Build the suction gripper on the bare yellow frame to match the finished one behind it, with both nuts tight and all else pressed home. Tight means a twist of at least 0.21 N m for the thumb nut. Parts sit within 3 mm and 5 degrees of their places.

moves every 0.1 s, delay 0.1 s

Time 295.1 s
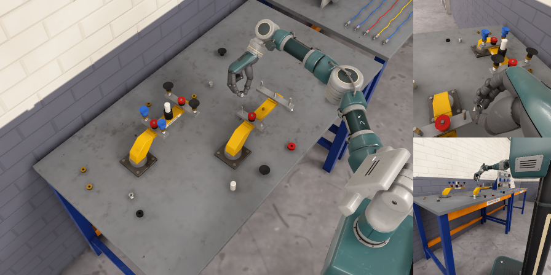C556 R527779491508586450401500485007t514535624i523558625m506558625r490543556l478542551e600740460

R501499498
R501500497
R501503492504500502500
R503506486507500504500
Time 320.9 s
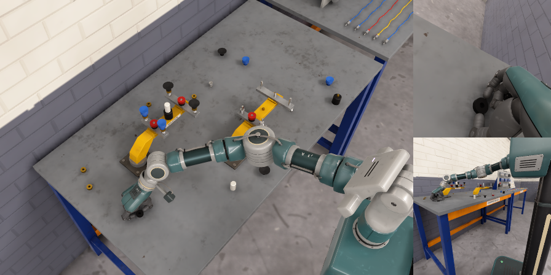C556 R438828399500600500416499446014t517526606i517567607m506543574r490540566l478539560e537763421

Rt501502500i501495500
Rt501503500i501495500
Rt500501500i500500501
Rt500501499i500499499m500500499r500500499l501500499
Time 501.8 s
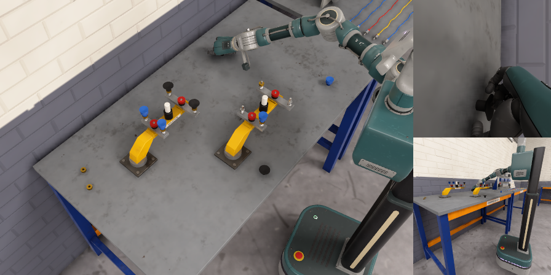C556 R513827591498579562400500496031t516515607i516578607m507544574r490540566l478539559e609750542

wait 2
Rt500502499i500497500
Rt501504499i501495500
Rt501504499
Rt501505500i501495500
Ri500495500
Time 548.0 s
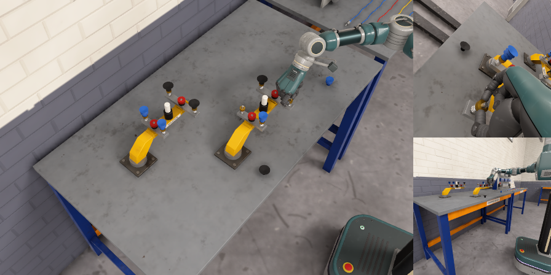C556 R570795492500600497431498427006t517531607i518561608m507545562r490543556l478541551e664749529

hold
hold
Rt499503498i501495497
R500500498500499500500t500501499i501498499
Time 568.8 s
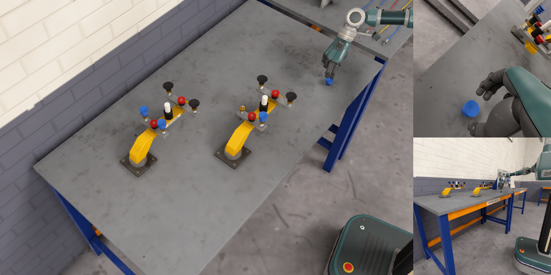C556 R624810544500600500438500422041t515519624i524575625m507575625r490540566l479539559e711746538

hold
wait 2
R501498498
hold
hold
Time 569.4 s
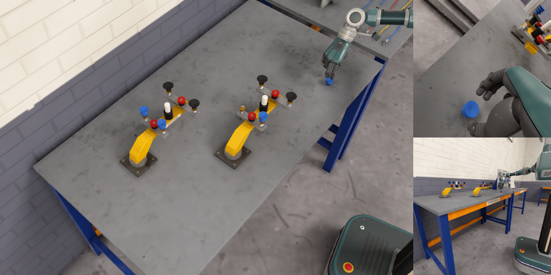C556 R624810543500600500438500422041t515519624i524575625m507575625r490540566l479539559e711746538

hold
R496500497
R493503495
R494510495
R498517497
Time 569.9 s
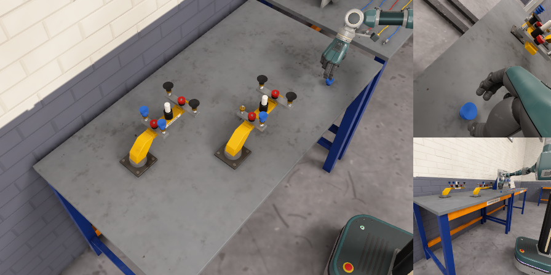C556 R622812542500600500438500422041t515519624i524575625m507575625r490540566l479539559e709746538

R500519499
R501517499
R501513498
R500509498
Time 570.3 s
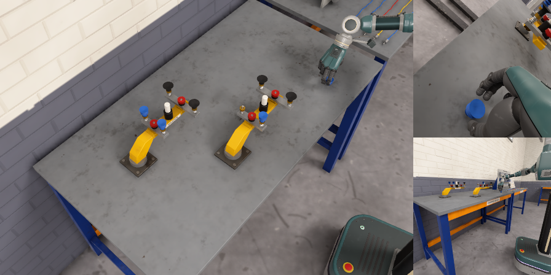C556 R622819542500600500438500422041t515519624i524575625m507575625r490540566l479539559e708749538

hold
hold
hold
Rt500505500i500495500m500496500
hold
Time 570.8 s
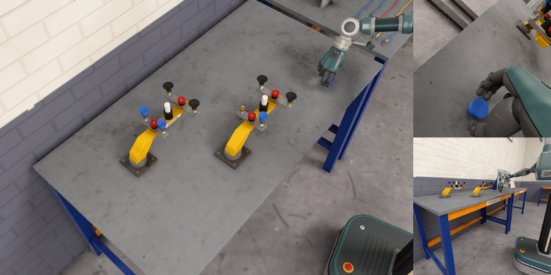C556 R622820542500600500438500422039t515520624i524574625m507574625r490540566l479539559e707749538

Rt500505500i500495500m500496500
Rt500504500i500495500m500496500
Rt500504500i500496500m500496500
Rt500504500i500495500m500496500
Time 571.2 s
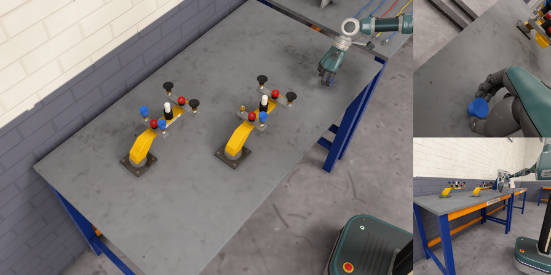C556 R622820542500600500438500422027t515525624i524567625m507568625r490540566l479539559e707749538

Rt500504500i500495500m500496500
Rt500499500i500501500m500496500
Ri500501500m500498500
R501500499t500506498i499497499
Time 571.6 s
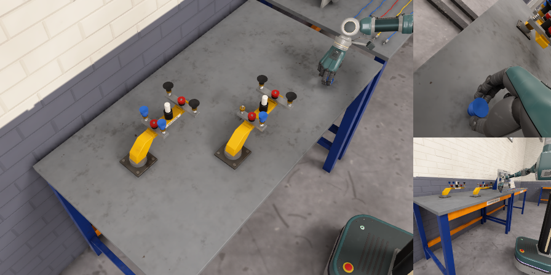C556 R622820542500600500438500422026t515525625i524567626m507565625r490540566l479539559e707749538

R501499499t501510498i499495499r500500497l500500498
R501491498t500507499
R498483497t500507499m499498499r500500497l500500497
R488476491500502500500i500495499m499497499r500500497e494492501
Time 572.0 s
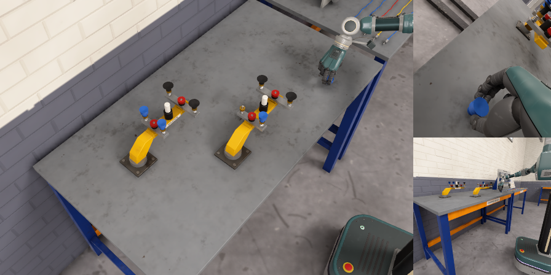C556 R622817542500600500438500422023t515528624i524566625m507566625r490540563l479539557e708748538

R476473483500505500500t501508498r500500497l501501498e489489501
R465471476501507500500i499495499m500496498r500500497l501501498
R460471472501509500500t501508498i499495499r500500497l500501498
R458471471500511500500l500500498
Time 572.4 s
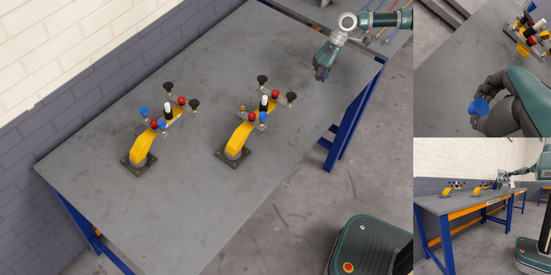C556 R608806534500600500431500428021t515528624i524565625m506564624r490540560l479540554e701744538

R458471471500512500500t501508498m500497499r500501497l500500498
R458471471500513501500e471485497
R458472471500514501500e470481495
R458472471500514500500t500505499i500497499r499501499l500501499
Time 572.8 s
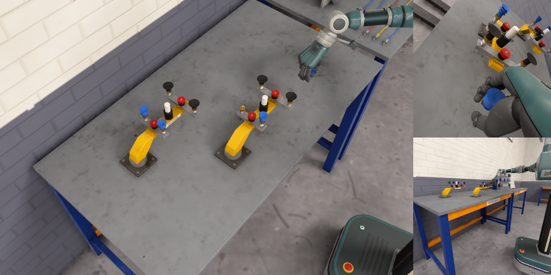C556 R590794522500600500418500442011t516535622i523560624m506562624r490541557l479540552e689738537

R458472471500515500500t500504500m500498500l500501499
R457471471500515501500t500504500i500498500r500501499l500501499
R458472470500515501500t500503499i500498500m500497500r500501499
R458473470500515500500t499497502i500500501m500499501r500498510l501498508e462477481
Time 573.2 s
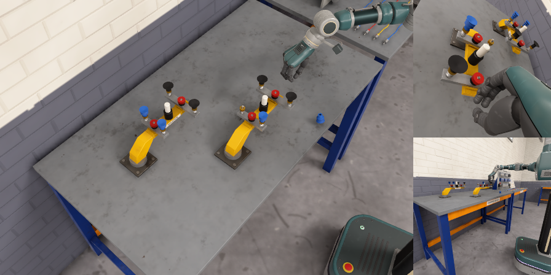C556 R571782511500600500408500461004t516540622i523558624m506560624r490542556l478542551e673730532

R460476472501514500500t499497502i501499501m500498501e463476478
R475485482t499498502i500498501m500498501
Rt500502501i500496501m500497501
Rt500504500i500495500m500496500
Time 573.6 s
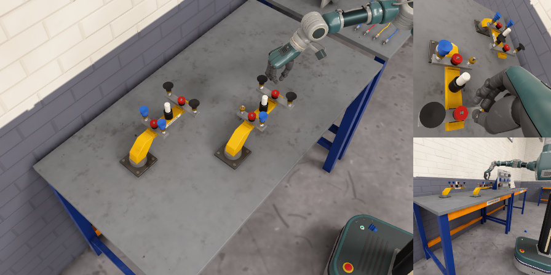C556 R560775503501600501404501473004t515537624i524556626m506557625r490540566l479539559e663723526

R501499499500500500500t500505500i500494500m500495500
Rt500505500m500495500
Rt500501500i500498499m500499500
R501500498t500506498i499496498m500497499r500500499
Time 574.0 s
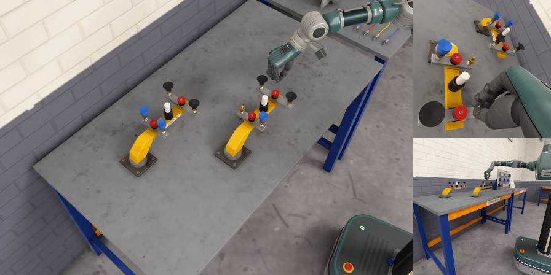C556 R560775503501600500404501473000t515541625i524551626m506552625r490540566l479539559e663723526

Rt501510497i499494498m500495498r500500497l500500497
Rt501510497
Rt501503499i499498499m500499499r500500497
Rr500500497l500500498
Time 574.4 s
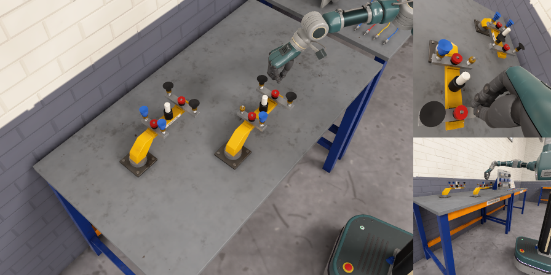C556 R560775503501600500404501473000t515543624i524550626m506551625r490540563l479539557e663723526

Ri499498499r500501498l500501498
Ri499498500
Rt500497501i501507502m499497498
Rt499480504i501524504m498488483r500500501l501500500
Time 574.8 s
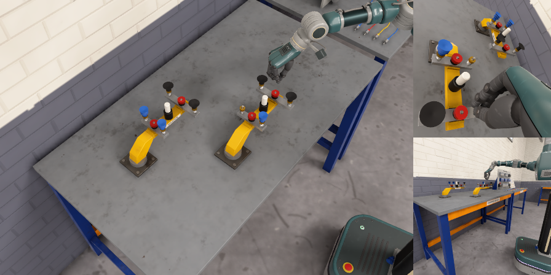C556 R560775503501600500404501473000t515542624i524553626m506552624r490541561l478540555e663723526

Rt498460502i498541501m499487465r500500502l500500501
Rt500454498i494544497m500494460r500501503l500500502
Rt501467496i493527496m502504470r500501503l500500503
Rt501481496i494518495r500500502l500500502
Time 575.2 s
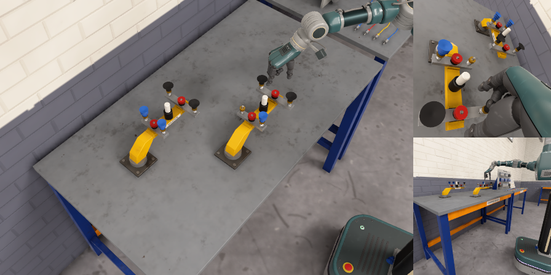C556 R560775503501600500404501473058t515495625i519596627m506541580r490541564l478540557e663723526

Ri496510497
Rt500497499r500499501l500499501
hold
R501499497t500503501i499497501l501499502
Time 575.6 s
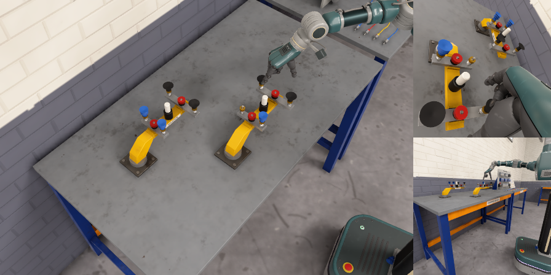C556 R560775503501600500404501473071t515488623i515605624m506543575r490540565l478540559e663723526

R505499493t500508501i500491501
R511499486t500513501i500486501
R518499477t500513500i500487500
R524499468t500511500i500488500
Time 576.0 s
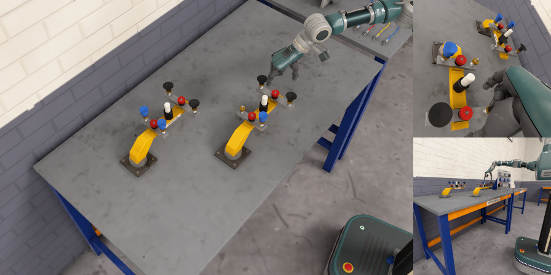C556 R563775500500600500404501473054t515499624i515593625m506543575r490540566l479539560e664722526

R530499461t500512500i500487500e514487502
R533499456t500504500i500498500m500500499e513484500
R534499454t500508500i500495500m500500498r500500499l500500499e511485499
R534499454t500502500m500500499r500500501e508486498
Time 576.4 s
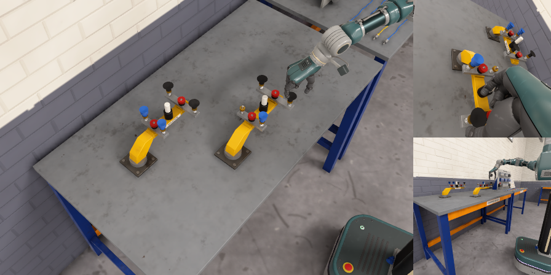C556 R577775481500600500404500473037t515511624i515582625m506543574r490540566l479539560e671715527

R535499455t500504500i500495500e506486497
R535499454t500503500m500500501r500500501e503486495
R535499454i500496500r500500499
R535500454t501507499i501492499m500500498r500500497l500500498
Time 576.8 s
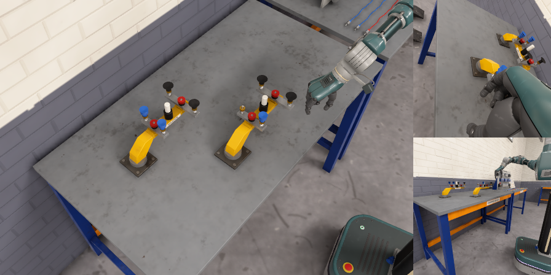C556 R592775462500600501404500473030t515515624i515577625m506543574r490540566l479539559e673709525

R535501454t500501500i500499500m499500500r500501500l500500501
R534504455i500504500m500500501r500500501e488486487
R534512458498499499500e486491488
R533522463497497499500e482502492
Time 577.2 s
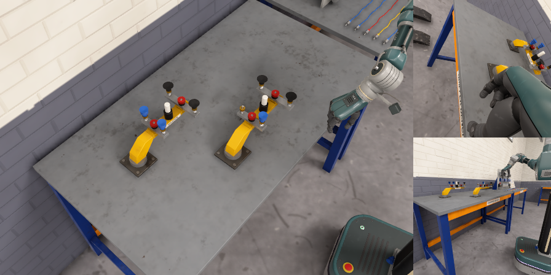C556 R604776445500600500404500473028t515517624i515576625m506543574r490540566l478539560e670704521

R530534472496496498500e479517499
R525544481495496498500e478531504
R520551489494496498500e482543510
R516552494494495498500
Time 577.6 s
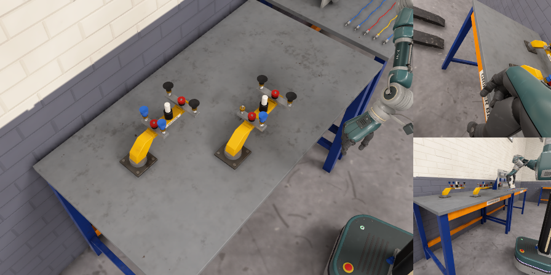C556 R617794434503600493406500467029t515516624i515578625m506543575r490540566l478539560e659715520

R515553496494495498500
R515554497494495498500
R514554497493494497500e506553512
R514554497493494497500e509548510
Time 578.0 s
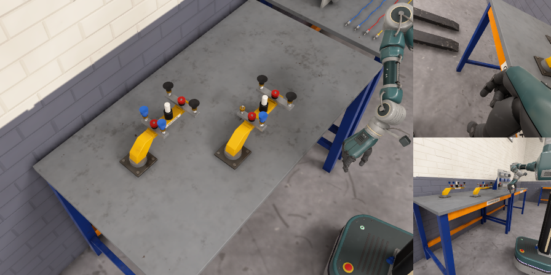C556 R623817433508598484409501459029t515516624i515578625m506543575r490540566l478539560e658738526

R513554497493494497500e512547507
R513554497493494497500e514545506
R514554498494494497500e512540502
R515554498494494496500e510538498
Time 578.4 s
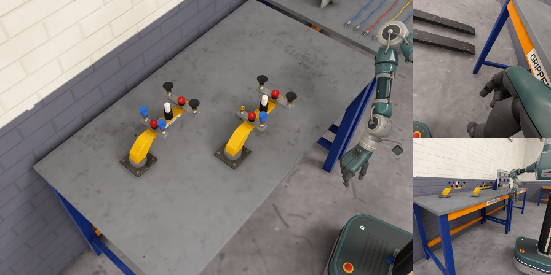C556 R629840432514596475413501451029t515516624i515578625m506543575r490540566l478539560e662758527

R516552496493494496500e510536497
R520551495493494496500e511536495
R526549495493494496500e512534494
R531546494494494496500
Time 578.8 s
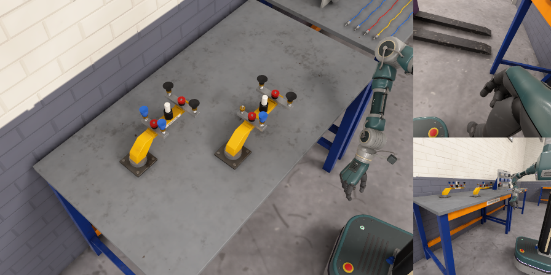C556 R638862430523592468418500443029t515516624i515578625m506543575r490540566l478539560e666773525

R535541493494494496500
R539537491494494496500
R542535491495495496500
R544533491495495496500
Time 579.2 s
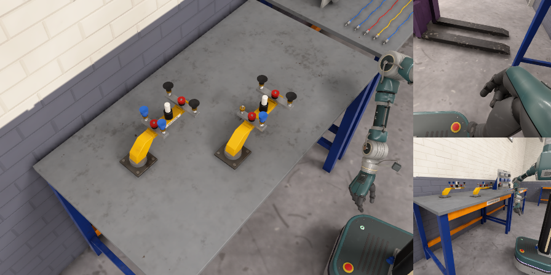C556 R653877427531588463423500436029t515516624i515578625m506543575r490540566l478539560e671782523

R545531491495495496500
R544531490496495496500
R544532490496496496500
R543531490497496496500
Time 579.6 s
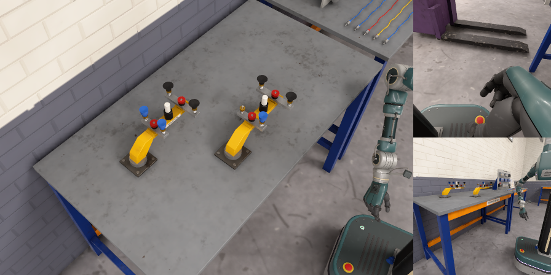C556 R672890423539583459428500431029t515516624i515578625m506543575r490540566l478539560e680794519

R539527491497497497500
R532523493498498498500
R524517495499498499500
R516511496
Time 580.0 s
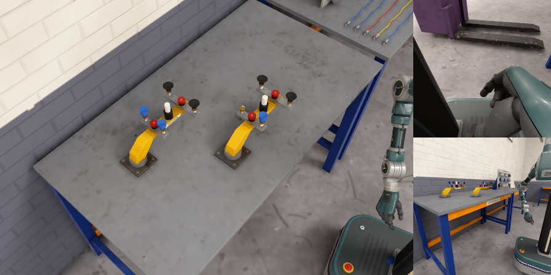C556 R689902419544579458431500428029t515516624i515578625m506543575r490540566l478539560e690805512

R507505498
hold
R500500499
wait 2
R500503499e501503501
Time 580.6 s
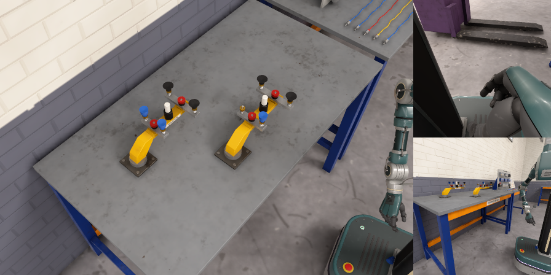C556 R691903419544579458431500427029t515516624i515578625m506543575r490540566l478539560e691806511

R500508499e501508501
R501513500e500513501
R500517500e500517501
R500522499e501521499
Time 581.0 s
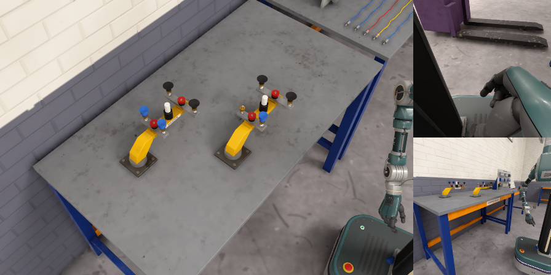C556 R691907419544579458431500427029t515516624i515578625m506543575r490540566l478539560e691811511

R500527499e501524497
R500526499e501524497
R500523500e501522500
R500520499e501521501
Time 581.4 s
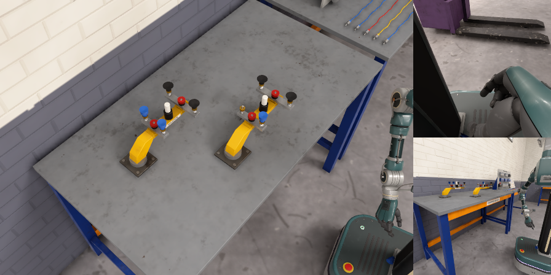C556 R691918419544579458431500427029t515516624i515578625m506543575r490540566l478539560e691821510

R500521499e500521501
R500522500e500521500
R501521500e501520501
R501520499e501521500
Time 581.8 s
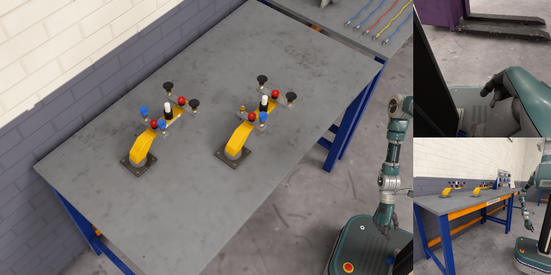C556 R691927419544579458431500427029t515516624i515578625m506543575r490540566l478539560e691830510

R500520499e501520501
R500521499e500521500
R500522500e500521500
R500520500e500520501
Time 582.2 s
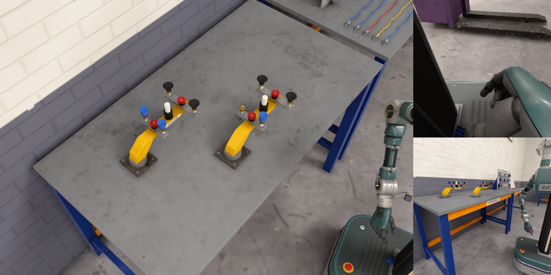C556 R691935419544579458431500427029t515516624i515578625m506543575r490540566l478539560e691837510

R500519499e501520501
R500520499e501520501
R500522500e501521500
R500521500e500521500
